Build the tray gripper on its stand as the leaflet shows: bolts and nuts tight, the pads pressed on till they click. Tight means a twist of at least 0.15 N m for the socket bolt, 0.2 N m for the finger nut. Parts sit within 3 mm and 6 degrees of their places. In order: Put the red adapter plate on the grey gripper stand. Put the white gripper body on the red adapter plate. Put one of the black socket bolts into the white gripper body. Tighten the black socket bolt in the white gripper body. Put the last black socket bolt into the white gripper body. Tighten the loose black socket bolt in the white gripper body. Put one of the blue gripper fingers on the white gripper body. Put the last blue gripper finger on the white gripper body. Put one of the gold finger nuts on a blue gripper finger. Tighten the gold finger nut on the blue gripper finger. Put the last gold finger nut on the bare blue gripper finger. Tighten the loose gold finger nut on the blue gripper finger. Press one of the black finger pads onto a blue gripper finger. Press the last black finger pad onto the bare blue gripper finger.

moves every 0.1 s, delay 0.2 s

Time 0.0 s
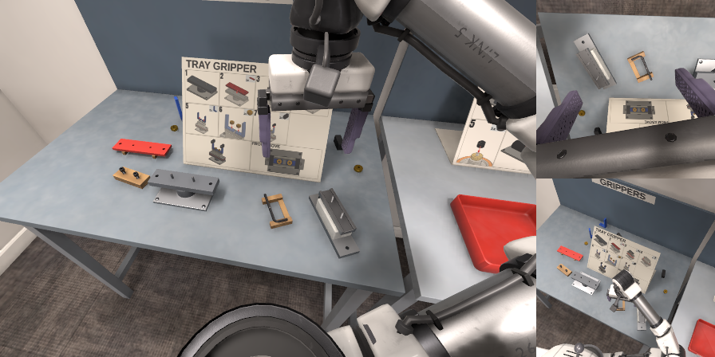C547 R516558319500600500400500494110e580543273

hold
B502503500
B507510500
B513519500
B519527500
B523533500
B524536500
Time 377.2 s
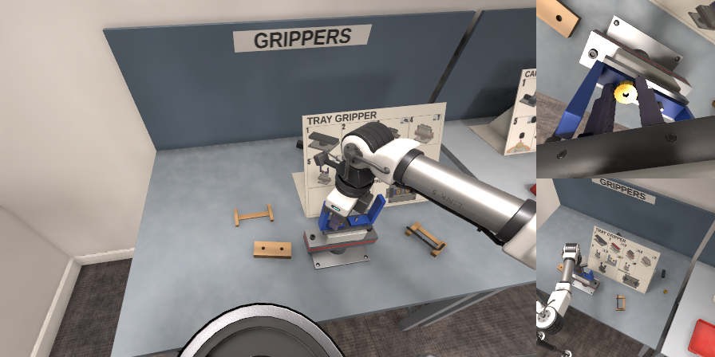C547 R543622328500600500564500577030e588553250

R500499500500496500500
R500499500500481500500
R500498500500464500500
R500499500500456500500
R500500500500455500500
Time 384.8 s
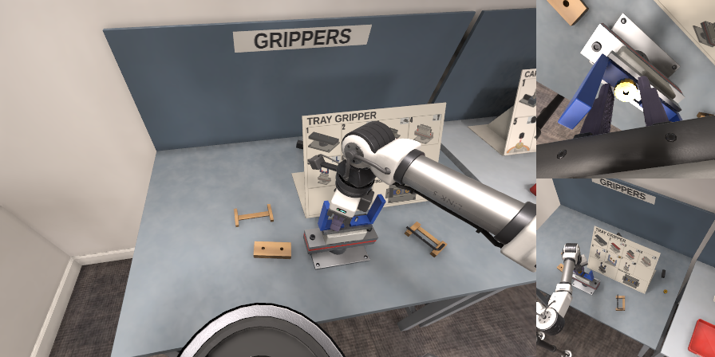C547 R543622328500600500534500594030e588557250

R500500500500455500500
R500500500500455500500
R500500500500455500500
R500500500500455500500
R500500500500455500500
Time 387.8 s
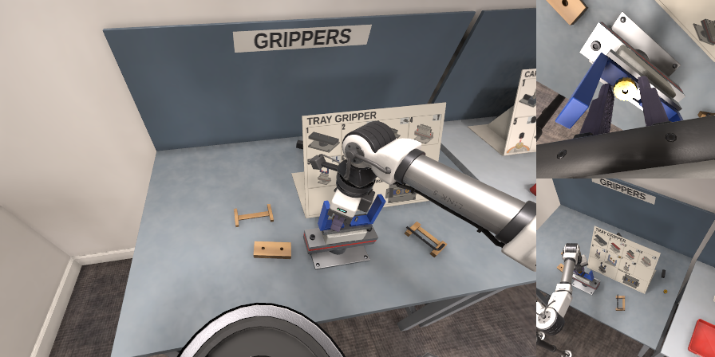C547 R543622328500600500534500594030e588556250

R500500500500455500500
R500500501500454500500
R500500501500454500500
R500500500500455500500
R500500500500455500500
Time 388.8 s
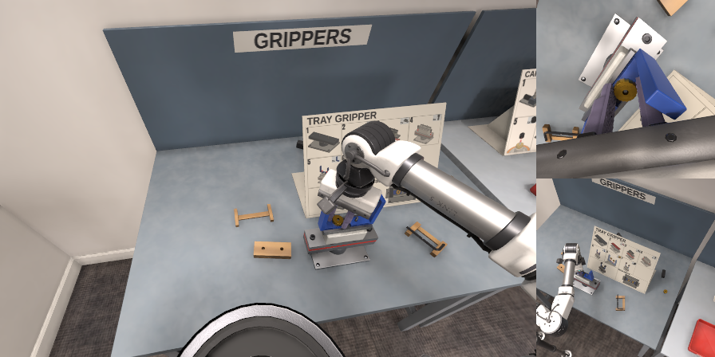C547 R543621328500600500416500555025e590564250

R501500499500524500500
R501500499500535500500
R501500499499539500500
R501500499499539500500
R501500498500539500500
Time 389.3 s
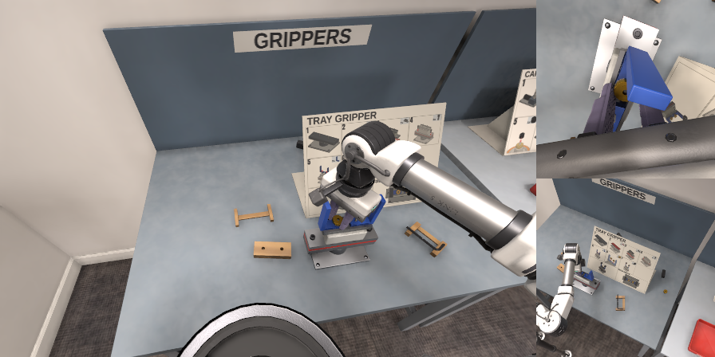C547 R543621328499600500453500588025e589562250

R501500498500539500500
R501500498499539500500
R501500499499539500500e499494500
R501500499499540499500
R501500499500540499500
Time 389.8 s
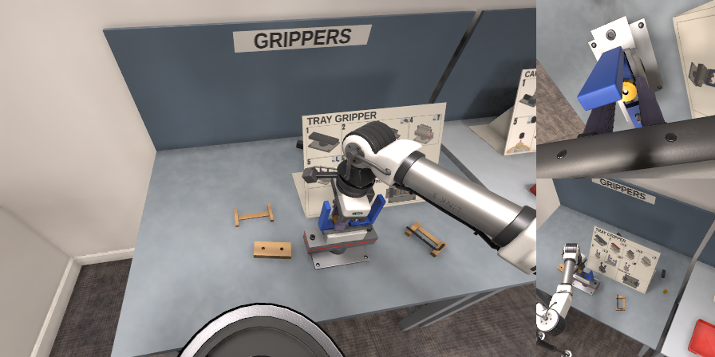C547 R543622328499600500513500599025e589558250

R501500499500539500500
R501500499500530500500
R501500499499516500500
hold
hold
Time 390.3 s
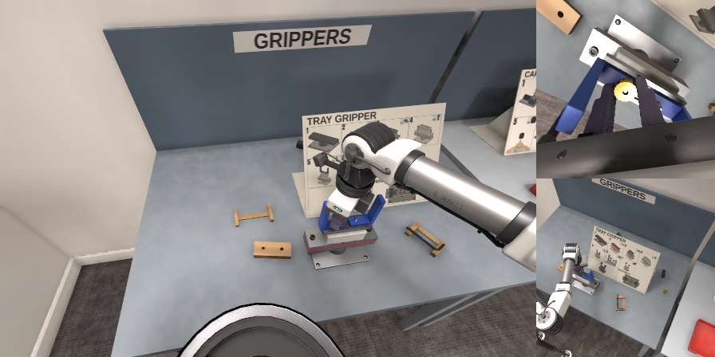C547 R543622328499600500563500577025e588554250

R501500499500501500505
hold
hold
hold
R501500500500497499500
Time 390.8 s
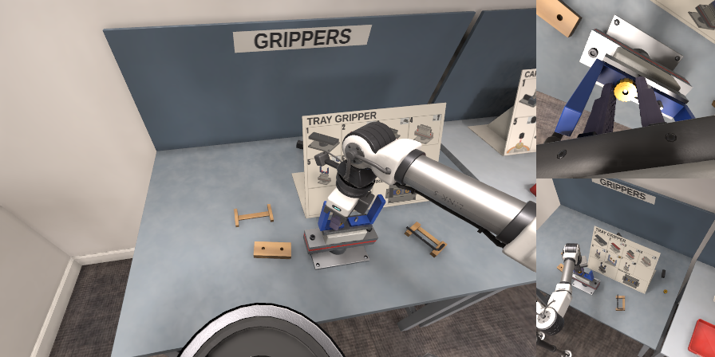C547 R543622328499600500564500577030e588554249

R500500500500481500500
R500500500500465500500
R500500500500457500500
R500500500500455500500
R500500500500454500500
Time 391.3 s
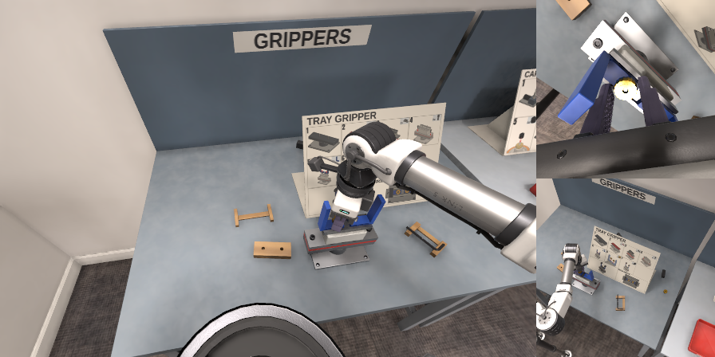C547 R543622328500600500526500597030e588557250

R500500500500454500500
R500500500500455500500
R500500500500455500500
R500500500500454500500
R500500500500457500492
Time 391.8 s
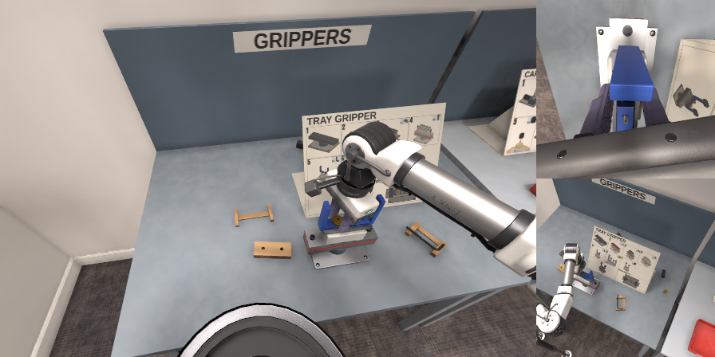C547 R543622328500600500439500579030e589562250

R500500500500473500500
hold
hold
R501500499500503500500
R501500499500516500500
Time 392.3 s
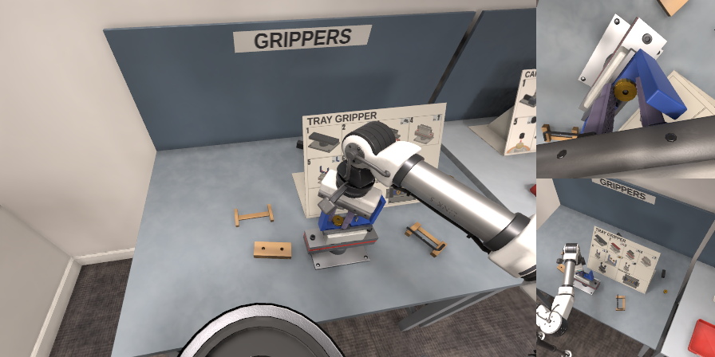C547 R543622328499600500417499555025e590565250

R501500499499530500500
R502500498499537500500
R502500498499539499500
R502500498499539499500
R502500499499539499500
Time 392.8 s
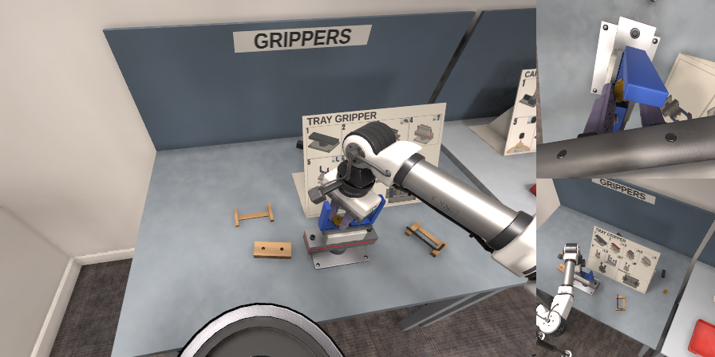C547 R543622328499600500459500591025e589562250

R501500499500539500500
R501500499500540500500
R501500499499540500500
R502500499499539499500
R502500499499539499500
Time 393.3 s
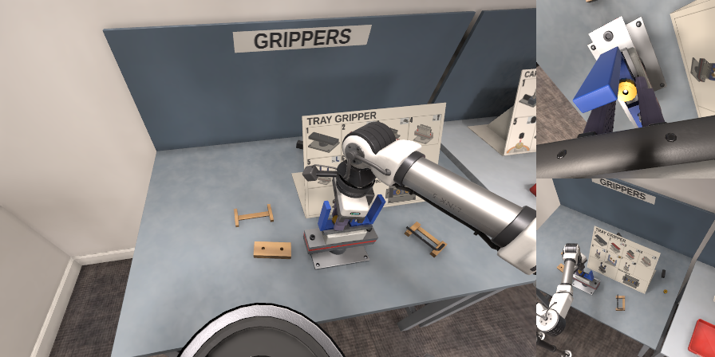C547 R543622328499600500520500598025e589557250

R501500499500537499514e499494499
R501500499500524500505
hold
hold
R501500500500498500500
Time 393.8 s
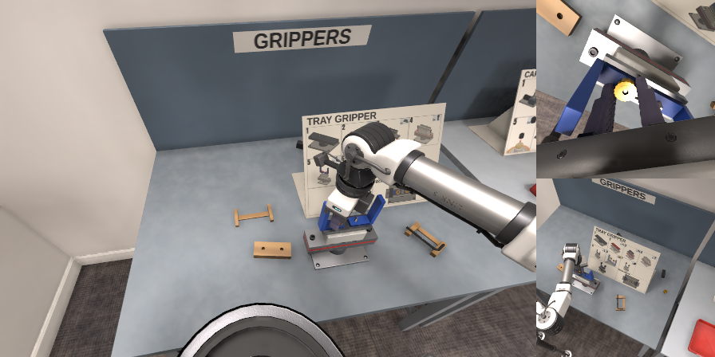C547 R543622328499600500563500577033e588555250

R500500500500482500500
R500500500500465500500
R500500500500456500500
R500500500500455500500
R500500500500455500500
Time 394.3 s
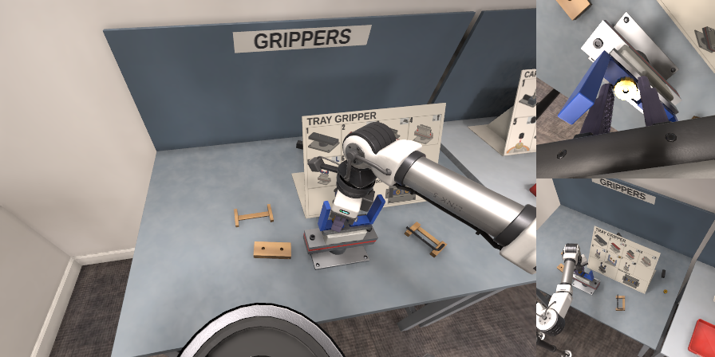C547 R543622328499600500518500598030e589558250

R500500500500454500500
R500500500500454500500
R500500500500455500500
R500500500500455500500
R500500500500458500492
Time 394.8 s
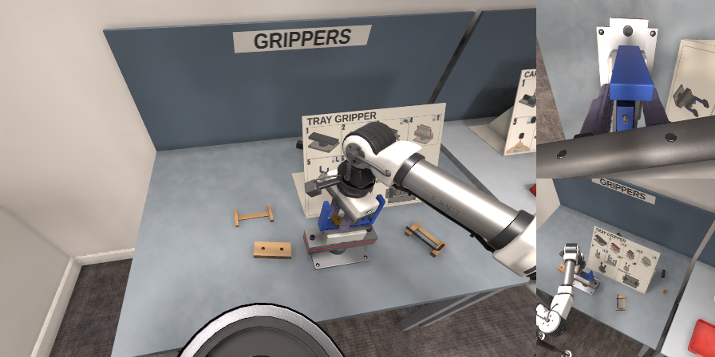C547 R543622328500600500439500579030e589563250

R500500500500473500500
hold
hold
hold
R501500498500500500500
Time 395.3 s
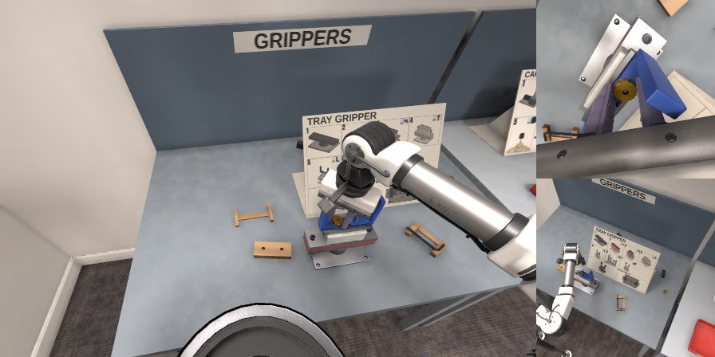C547 R543622328499600500417499555025e590565250

R501500498500503500500
R501500498500516500500
R501500498499530499500
R501501498499537499500
R501501498499539500500
R501500498500539500500
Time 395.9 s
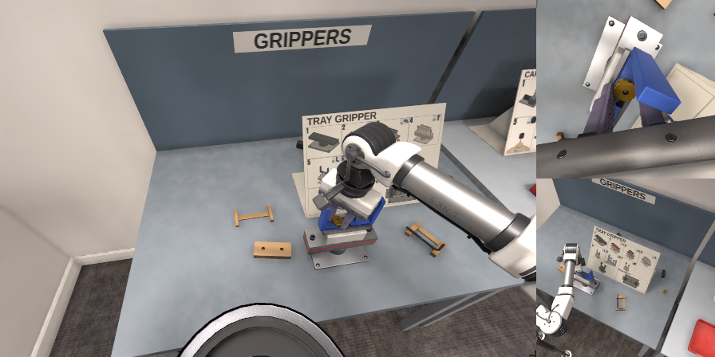C547 R543622328500600500441500580025e590563250

R501500498499539500500
R501500498499539500500
R501500498499539500500
R501501498499539500500
R501501498499539500500
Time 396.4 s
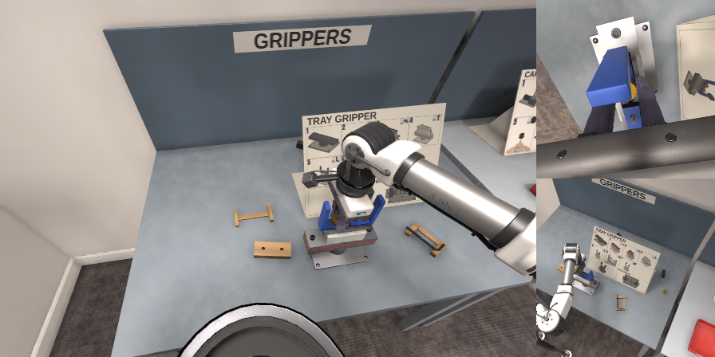C547 R543622328499600500506500600025e589559250

R501501498499539499500
R501500499499537499500
R501500499499524500500
hold
hold
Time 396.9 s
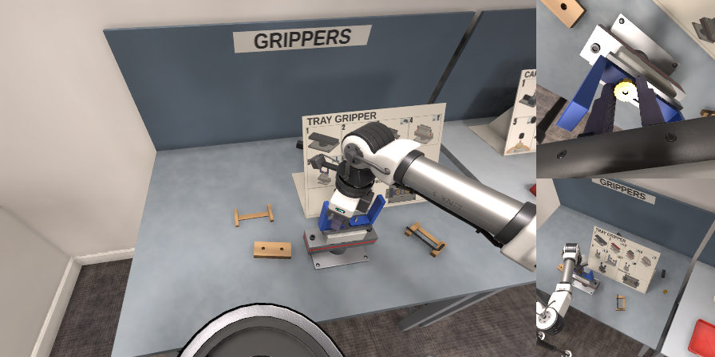C547 R543622328500600500561500579025e588554250

hold
R501500499500501500514
R501500499500501500505
hold
hold
R501500499500491499500
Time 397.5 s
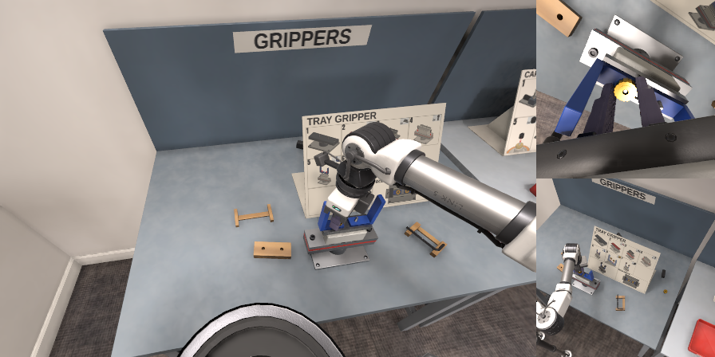C547 R543622328499600500563500577039e588554250

R500500500500473499500
R500500500500460500500
R500500500500455501500
R500501500500455500500
R500500500500455500500
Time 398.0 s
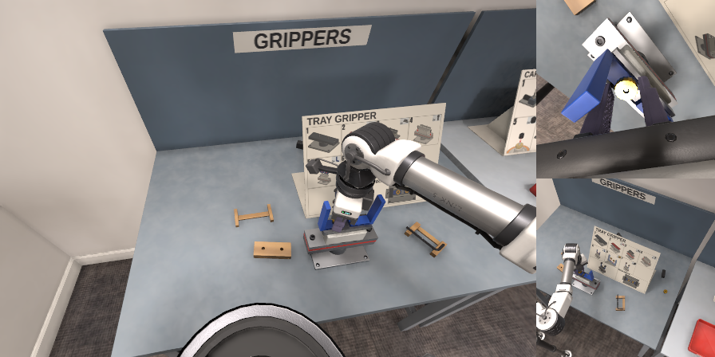C547 R543622328500600500518500598030e589558249

R500500500500454500500
R500500500500454500500
R499500500500455500500
R500500499500455500500
R500500500500465500491
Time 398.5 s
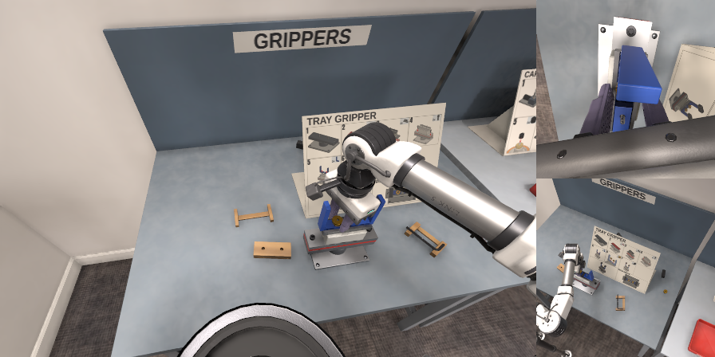C547 R543622328500600500439500579030e589563250

R500500500500482500500
hold
hold
R501500498500509500500
R502500498499524500500
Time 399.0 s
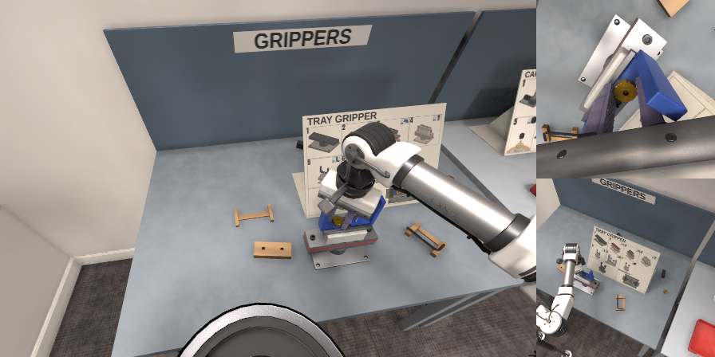C547 R543622328499600500417499556025e590565250

R502500498499535500500e499495499
R502500498499539499500
R502500498499540499500
R502500499499540499500
R502500499500540500500
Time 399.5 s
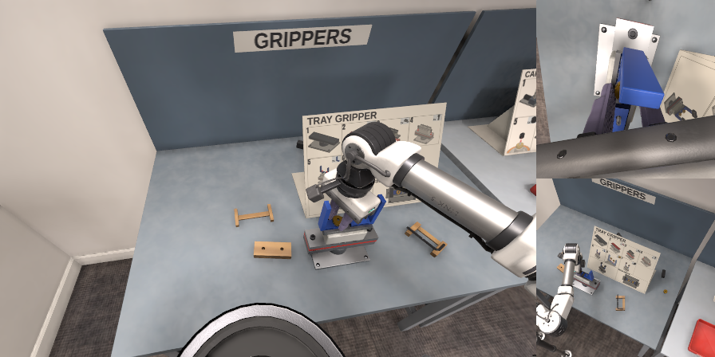C547 R542622328499600500465500594025e589562250

R502500498500539500500
R502500498499540500500
R501500498499540500500
R500500498499540500500
R500500498499539500500
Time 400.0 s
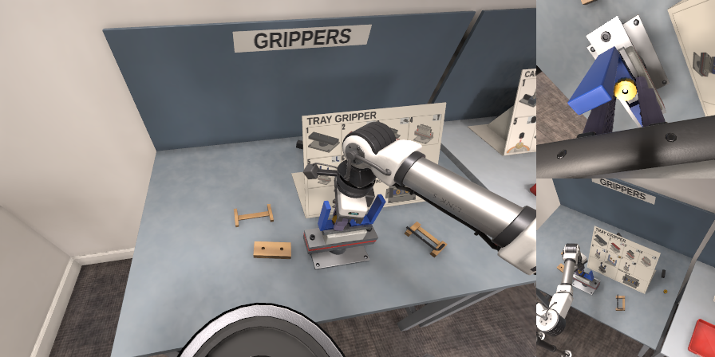C547 R543622328499600500527500596025e588557249

R500500499499531500500
R500500499500517500500
hold
hold
R500500499500500500514
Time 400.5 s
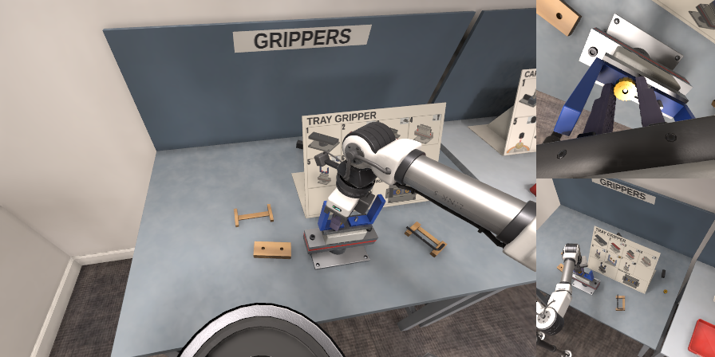C547 R543622328499600500564500577025e588554249

R500500499500500500505
hold
hold
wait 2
R500500500500497500500
R500500500500482500500
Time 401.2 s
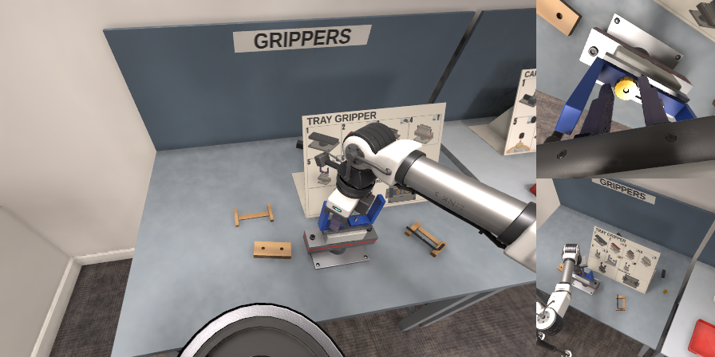C547 R543622327499600500564500577030e588554249

R500500500500465500500
R500500501500456500500
R500500500500455500500
R500500500500455500500
R500500500500454500500
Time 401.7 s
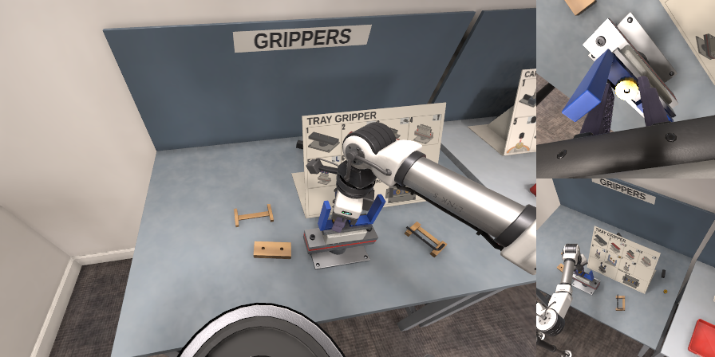C547 R543622328499600500518500598030e589558249

R500500500500454500500
R500500500500454500500
R499500500500454500500
R499500500500458500491
R500500500500473500500
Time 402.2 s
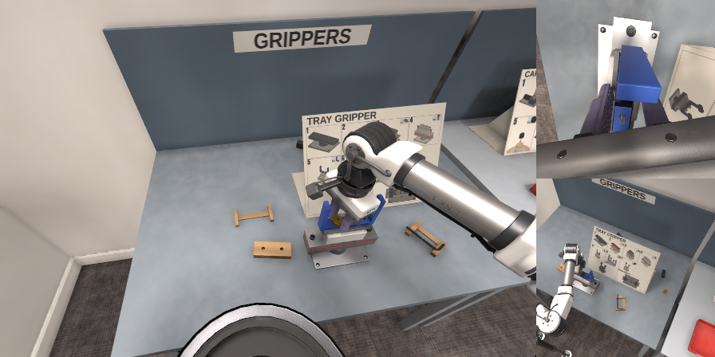C547 R543622328499600500438500579030e589563250

hold
hold
hold
hold
R501500499500503499500
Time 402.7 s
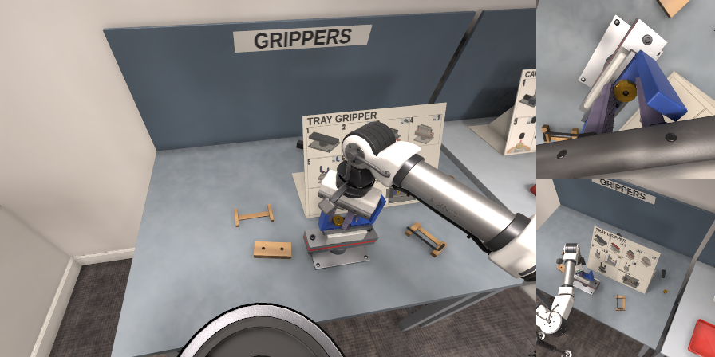C547 R542622328499600500416499555025e590565250

R501500499500516499500
R501500499500530500500
R501500499499538500500
R502500499499539500500e499495500
R502500500500540500500
R502500499500540500500
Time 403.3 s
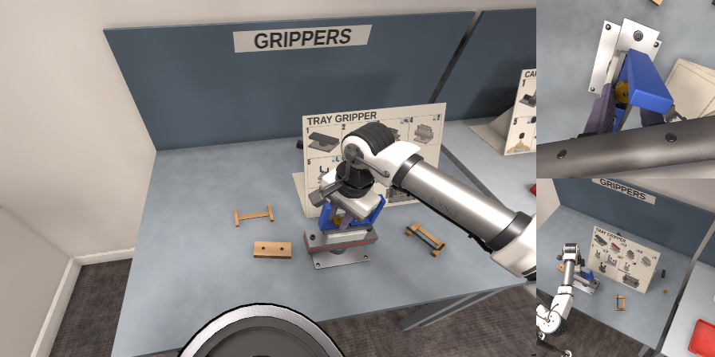C547 R542622328499600500451500587026e589562250

R501500499500540499500
R501500499499539499500
R501500499499539500500
R501500498500540500500
R501500498500540500500
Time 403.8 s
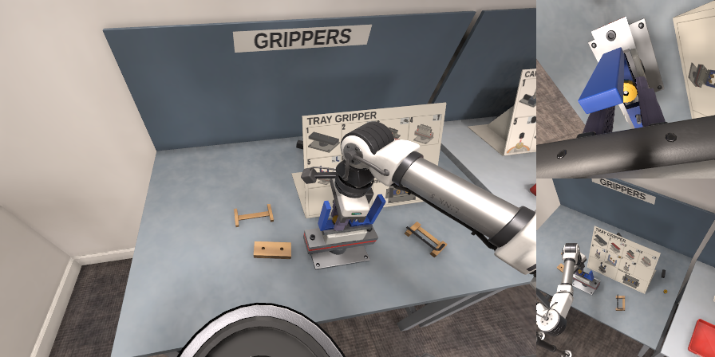C547 R542622328500600500519500598026e589558250

R500500499499537500500
R500500499499524500500
hold
R500500499500502500500
hold
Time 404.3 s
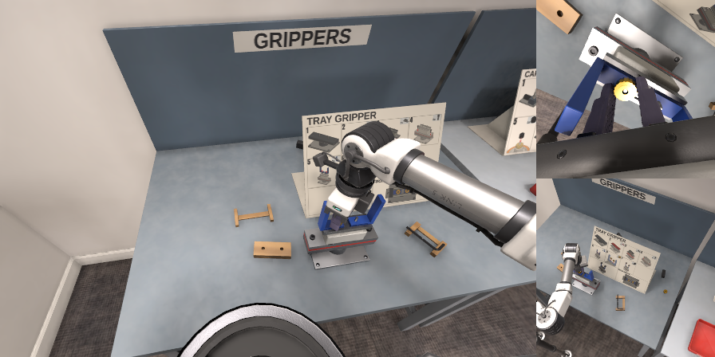C547 R543622328500600500563500578025e588554250

R500500499500501500514
R500500499500501500505
hold
R500500499500500500500
hold
R500500501
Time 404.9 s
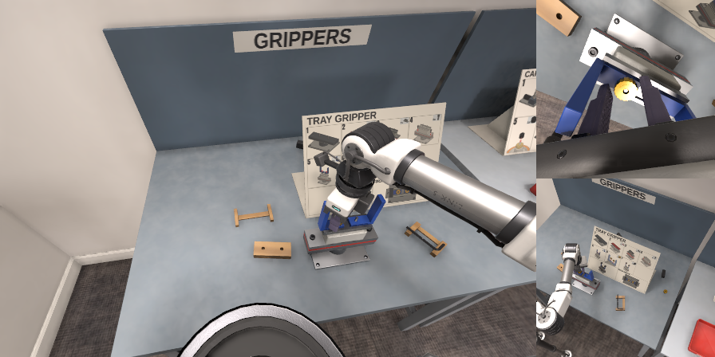C547 R543622328500600500564500577039e588554250

R500500501500497500500
R500500500500482500500
R499500500500465500500
R499500500500456500500
R500500500500454500500
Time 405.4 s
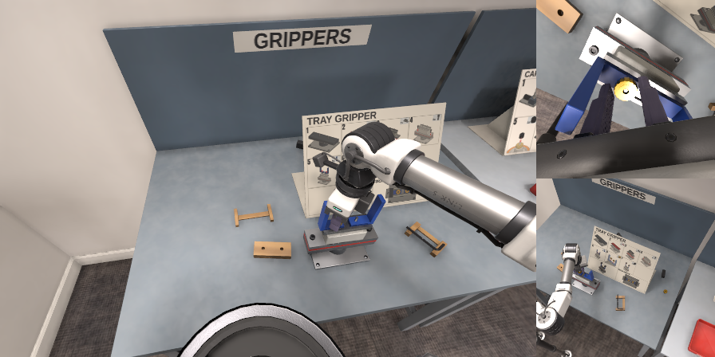C547 R543622328500600500542500591030e588556250

R500500500500455500500
R500500500500455500500
R500500500500454500500
R500500500500454500500
R500500500500455500500
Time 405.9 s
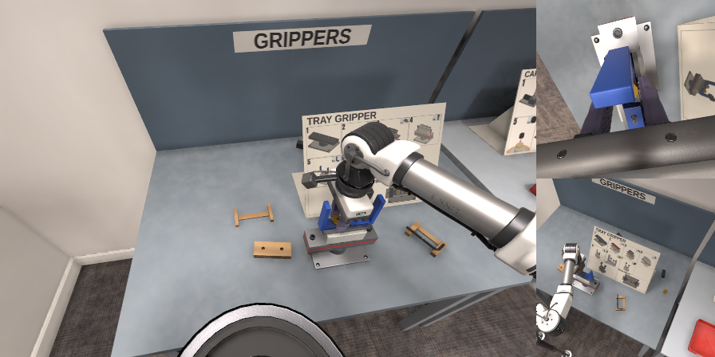C547 R542622328500600500468500595030e589561250

R500500500500458500491
R500500499500473500500
hold
R501500499
R501500499500503500500
